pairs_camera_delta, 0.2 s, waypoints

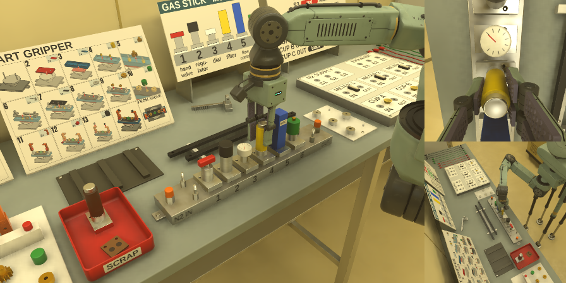R 116 -16 804, 4 84 54, -57 -43 70, 26. Base. Camera 526, -4 -84 -55

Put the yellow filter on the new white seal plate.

grip=+15 | base forward=+0 left=+0 turn_left=+0.0
